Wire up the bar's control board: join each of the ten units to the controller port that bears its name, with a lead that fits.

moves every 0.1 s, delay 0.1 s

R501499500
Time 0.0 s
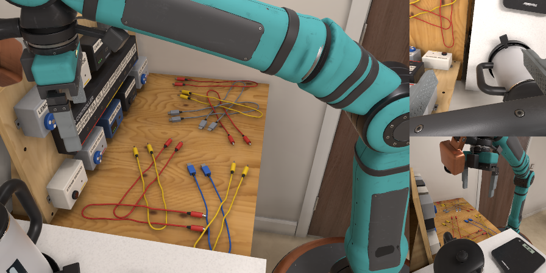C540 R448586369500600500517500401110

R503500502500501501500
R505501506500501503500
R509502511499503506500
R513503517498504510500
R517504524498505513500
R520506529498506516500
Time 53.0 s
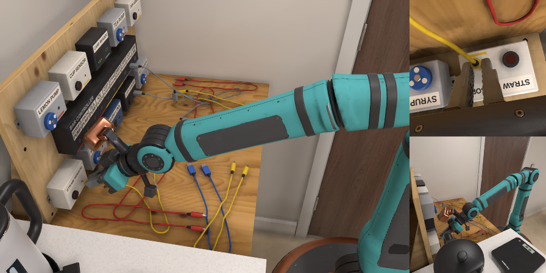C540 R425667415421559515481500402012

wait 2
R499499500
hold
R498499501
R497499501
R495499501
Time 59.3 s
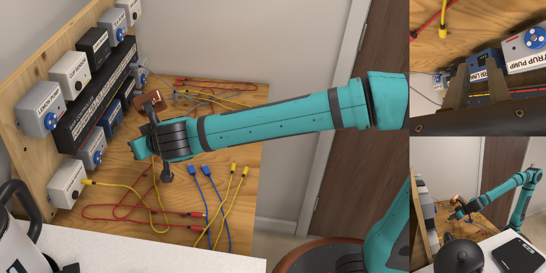C540 R454660442452560564419499441022

R513515524500518500500
R510520524500515500500
R506523521500510500500
R502524517
R499521512
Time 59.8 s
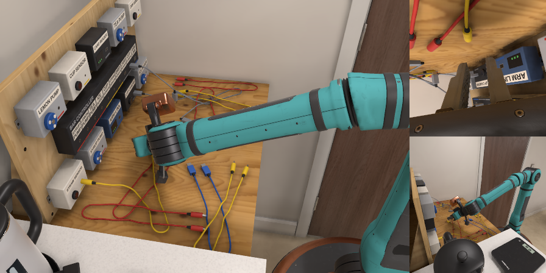C540 R458666451467559573408499460022

R499517508
R499510505500501500500
hold
hold
hold
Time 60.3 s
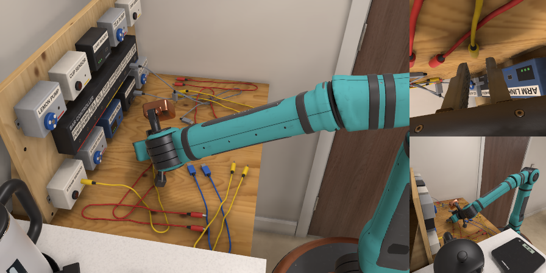C540 R457673455469559574407499462022

hold
R501500499500502500500
R501502499501504500500
R501505499501507500500
R501507499500510500500
R501507499500510500500
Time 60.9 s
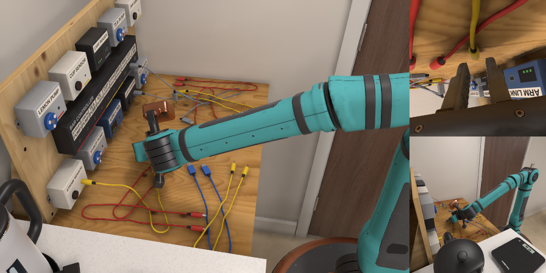C540 R457674455472559576406499465022

R501507500500508499500
R502506500
R502505500
R502503500500501500500
hold
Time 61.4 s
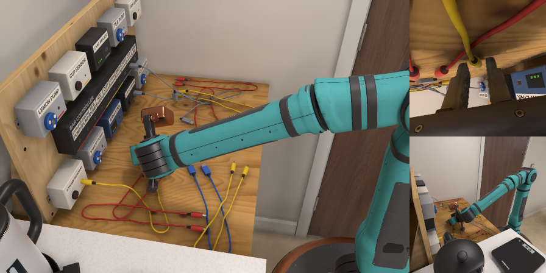C540 R458677455479559578403500474022

hold
hold
R501499500500500500478
hold
hold
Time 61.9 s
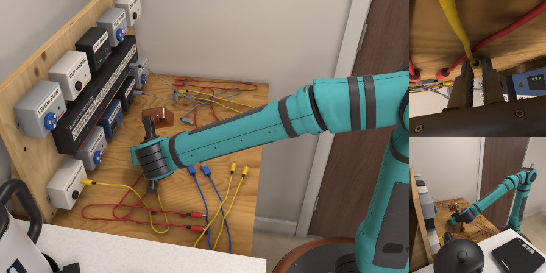C540 R458677455480559578403500475012

hold
hold
hold
R501493499
R501486500
R500477500500499500500
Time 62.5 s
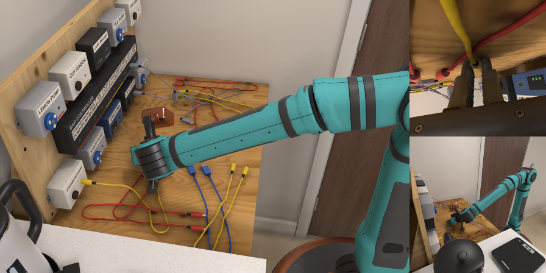C540 R458677455480559578403500475011

R500470502500497500500
R499467506500492500500
R498467511500486501500
R497472514500481501500
R496476515500479501500
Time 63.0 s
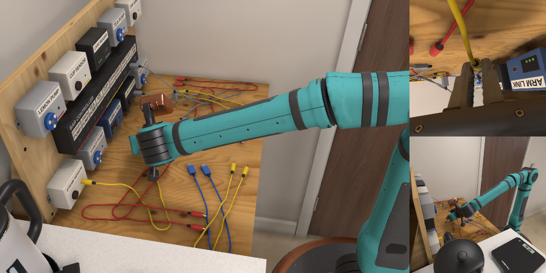C540 R457668456475560576405500469011

R496479516500478500500
R496481516499478500500
R496482515499478500500
R496482515500478500500
R496483514500480500500
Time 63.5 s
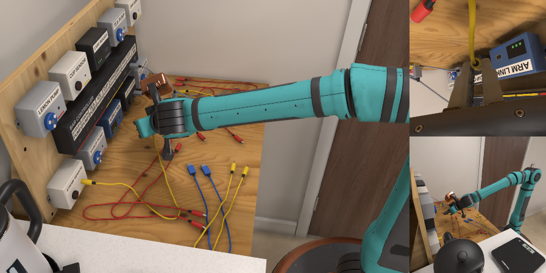C540 R455660462455561565418500443011

R497483513500481501500
R497484511500483501500
R498486510500485501500
R498488509500486500500
R498489508500488500500
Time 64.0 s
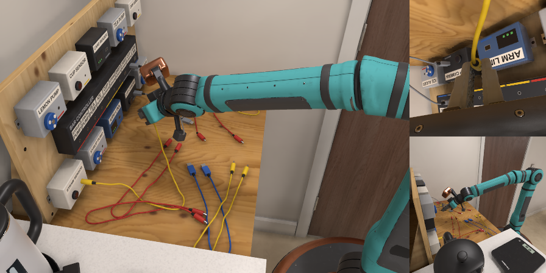C540 R453655467440561552434499425011

R498489508500488500500
R497488507501488501500
R497489507501488501500
R497489507501488500500
R498489507500488500500
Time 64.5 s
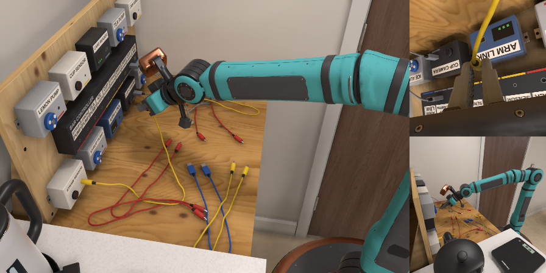C540 R452651471433561542447500415011

R497487508500487500500
R497486509500485500500
R496485509500483500500
R494485510500482501500
R490484510500482501500
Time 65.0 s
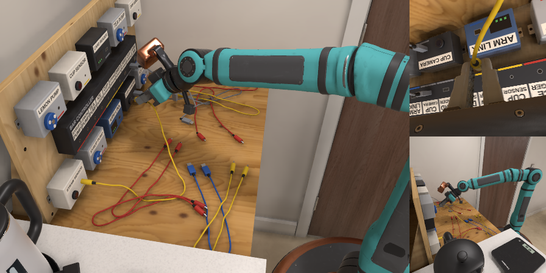C540 R451647474427561529463500407011

R485487510500485501500
R481490509500489501500
R480494507
R483496504
R489497502
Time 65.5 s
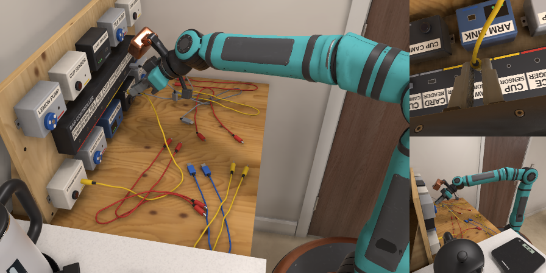C540 R445643478422561515480499402011

hold
hold
R500498499
hold
hold
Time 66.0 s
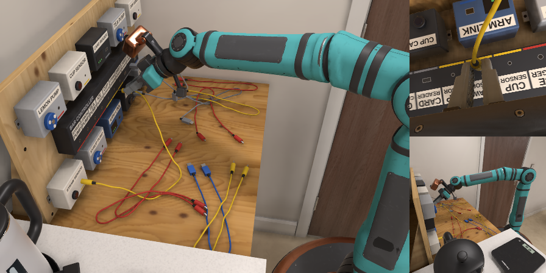C540 R442643479422561515481499402011

hold
hold
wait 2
R500498500
R499498500
R497498501
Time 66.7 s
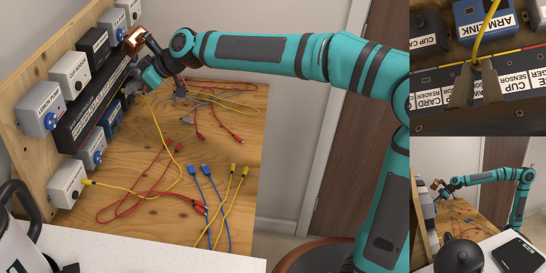C540 R442643479422561515481499402011

R497498500501500500500
R497498500
R497498500
hold
hold
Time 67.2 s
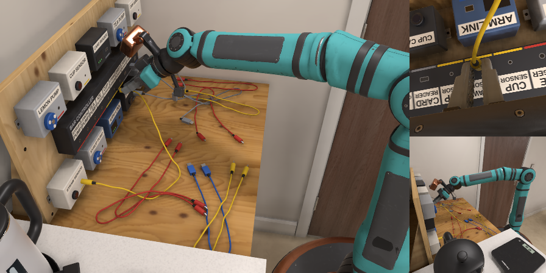C540 R440643479422561515481500402011

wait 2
R500498500
hold
R499498500
R499499500
R498499500
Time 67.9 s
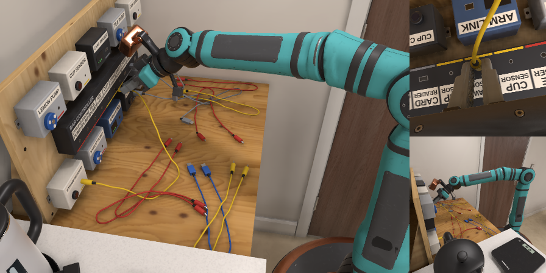C540 R439642479422561515481500402011

R497499500
hold
R497499501
hold
R498499500
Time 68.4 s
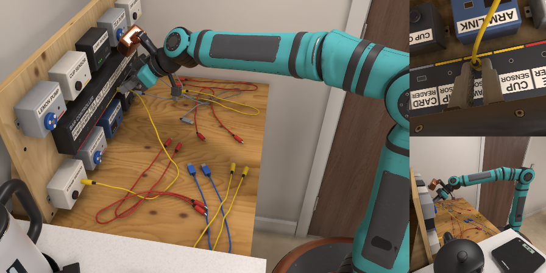C540 R438642480422561515481500402011

hold
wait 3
R500499500
R499499500
R497499501
R496499501
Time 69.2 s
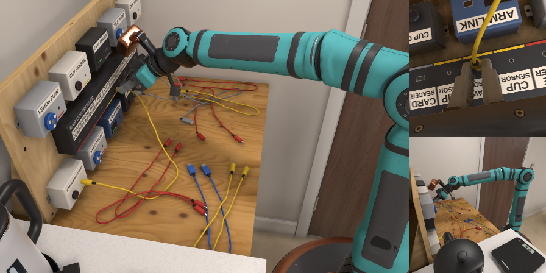C540 R437642480422561515481500402011

R495499501
R494499501
R494499501
R494499501
R495499501
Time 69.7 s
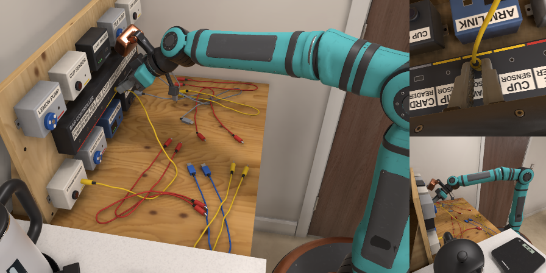C540 R436642480422561515481500402011

R496499501
R496499501
hold
hold
hold
R497499500
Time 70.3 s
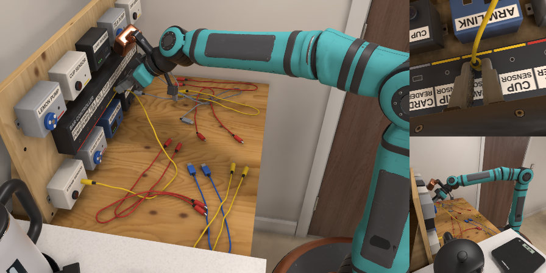C540 R436642480423562515481500402011

R499499500
R500499500
R501499499
R502499499
hold
R503499499
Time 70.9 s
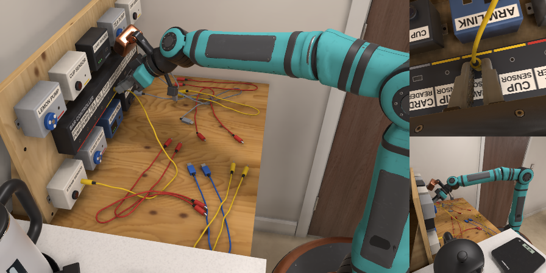C540 R436643480422561515481500402011

hold
hold
R503499499500500500515
R503499499500500500511
hold
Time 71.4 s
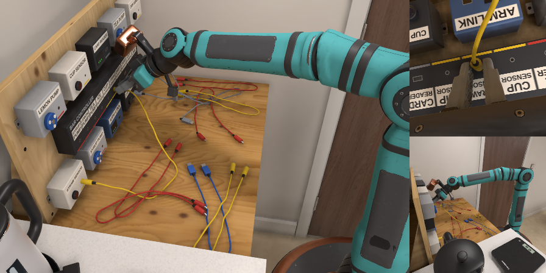C540 R436643480422560515481500402023

hold
R502497499
R503496499
R506492498
R509489498
R510487497
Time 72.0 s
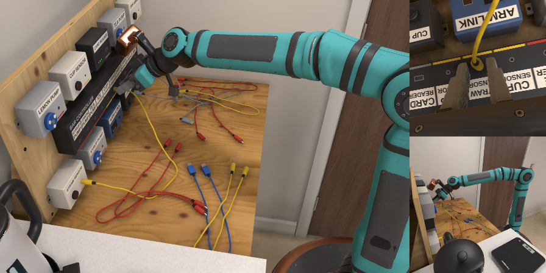C540 R437642480422560515481500402022

R510486498
R509488498
R507490498
R506493498
hold
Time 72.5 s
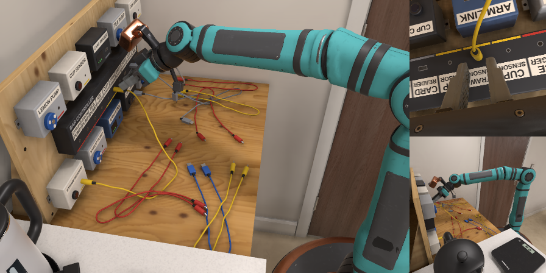C540 R440638479422560515481500402022

hold
hold
hold
R503497498500502500500
R506496496500505500500
R511496493500509500500
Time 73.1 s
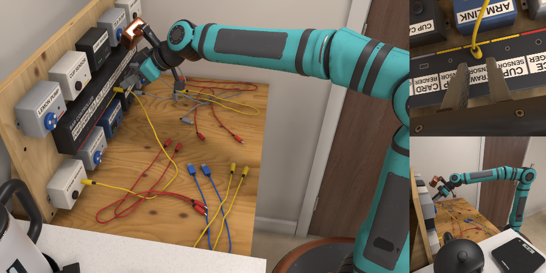C540 R441637479422560516480500402022

R515495490500512500500
R519496487500515500500
R521496486500516500500
R521494485501517500500
R521495486500517500500
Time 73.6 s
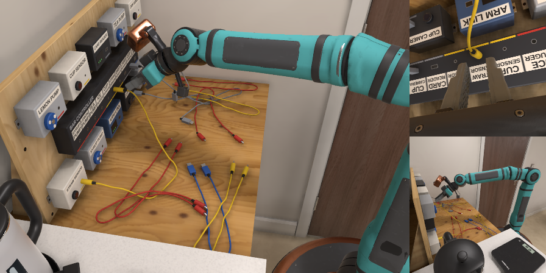C540 R447636475426560529464500407022

R520495487501516500500
R519496488500516500500
R519497488500515500500
R518497489500515500500
R517499489500516500500
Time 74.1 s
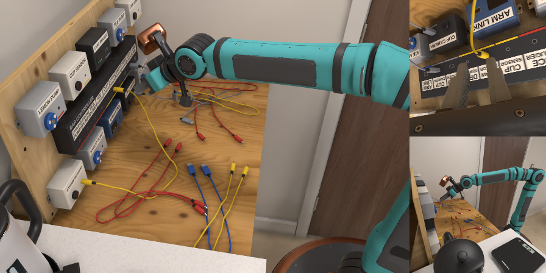C540 R454635470433561544445500416022

R515500491500517500500
R513503492500518500500
R511505494501519500500
R510507495501520500500
R509509496501521500500
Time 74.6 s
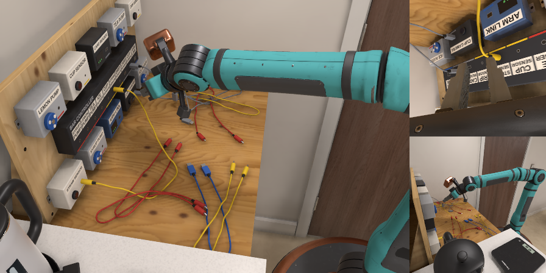C540 R459636467445561558428500431022

R507510497500522500500
R507511498500522500500
R506511498501522500500
R507511498501522500500
R507511497501522501500
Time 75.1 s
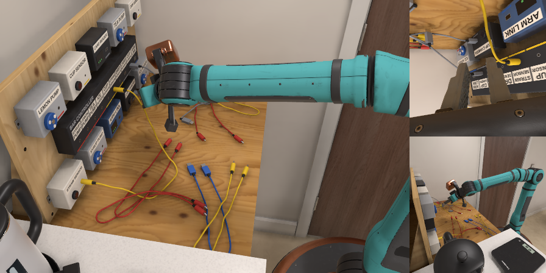C540 R461641466463560571411500454022

R507511497501522500500
R507512497501522500500
R506512496500521500500
R507512496500521500500
R506512496500521500500
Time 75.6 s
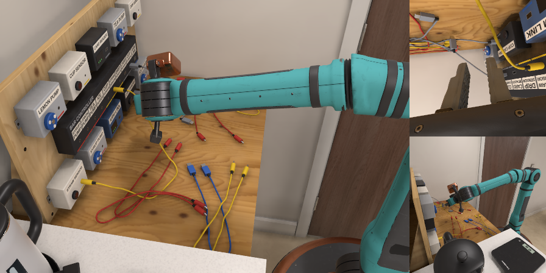C540 R464646465485560579402500481022

R507512496500522500500
R507512496500522500500
R507512495500522500500
R507512494501522499500
R507512494501522499500
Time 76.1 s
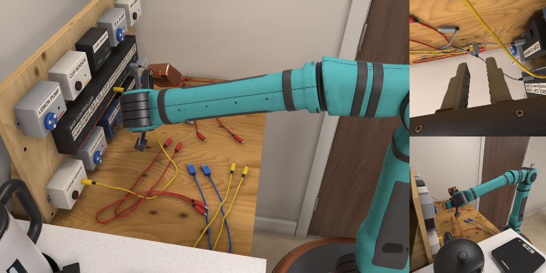C540 R466651463507560580400500509022

R507513494500522499500
R507515494500521500500
R507519494500520500500
R506526495500518500500
R505533496500515500500
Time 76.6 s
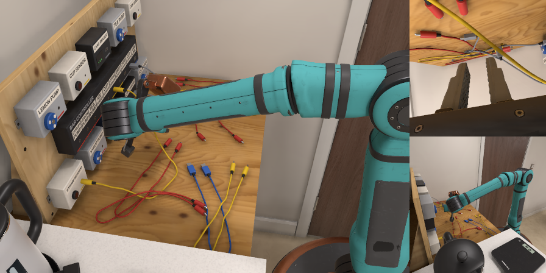C540 R468657461529559575407500536022

R504536498
R503535498
R502528499500502500500
R501522498
R501513499
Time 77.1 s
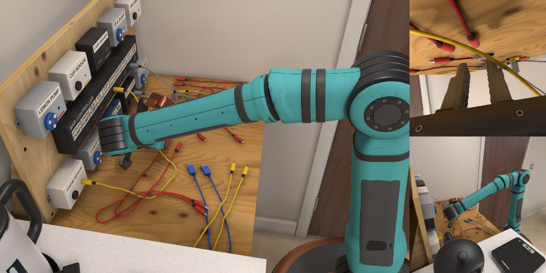C540 R469670461537559572411500546022

hold
hold
hold
R501499499
hold
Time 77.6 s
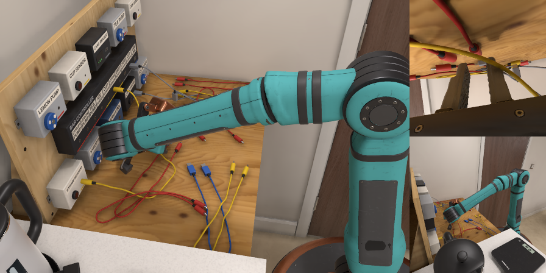C540 R469673461537559572411500546022

hold
R501501500
R501503501
R502505503500499500500
R502507504
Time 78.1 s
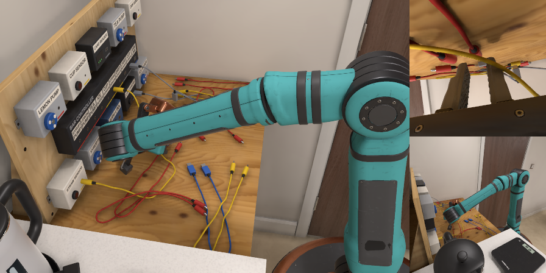C540 R469673461537559572411500546022

R502508504
R502509503500499500500
R502507502
R502505500
hold
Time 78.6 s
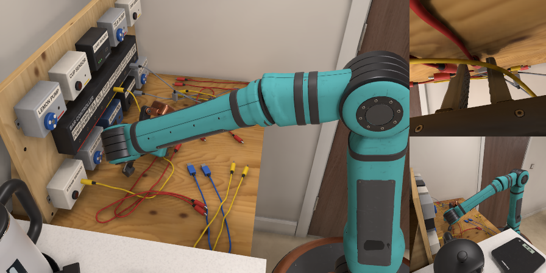C540 R469677462536559572411500545022

hold
hold
R501499500500500500478
hold
hold
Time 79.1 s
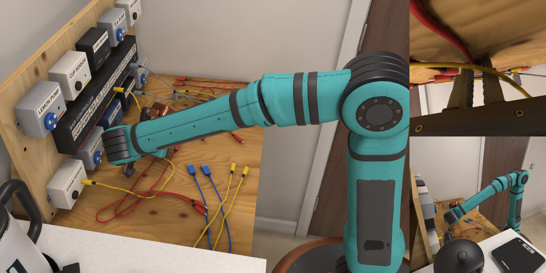C540 R469678462536559572411500545012

hold
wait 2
R501494499
R501487499
R501477499
R501469499500499500500
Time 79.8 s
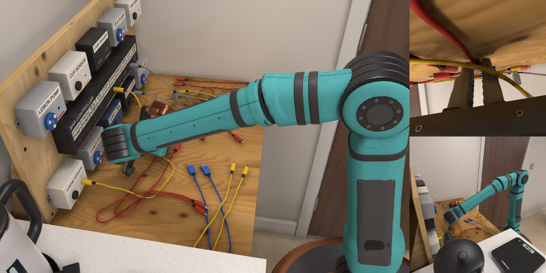C540 R469676462536559572411500545012

R501462497500496500500
R501459494500492500500
R500465491500487501500
R500473488500483501500
R500484487500480501500
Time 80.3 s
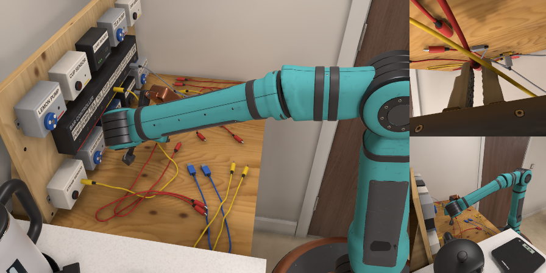C540 R469663461530559575407500537012

R500489485500478500500
R500492485499478500500
R499493484499478500500
R499494484499478501500
R499494484499478501500
